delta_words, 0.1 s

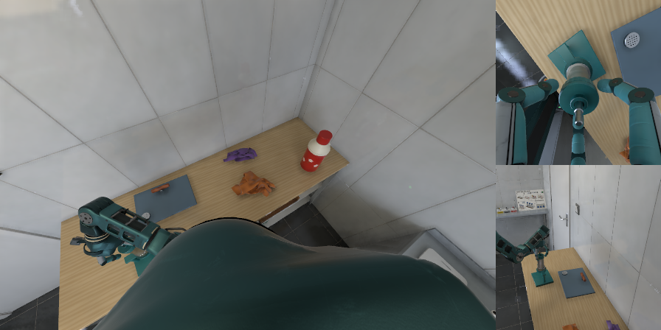R -469 706 91, 0 100 1, 47 -1 88, 66, tips 0 -42 152, 35 20 152, -35 20 152. Base. Camera 924, 0 84 55, 100 0 0

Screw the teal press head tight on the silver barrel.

R left 1 near 1 ccw 15 open 1t500500500i500500500m500500500 B500500500
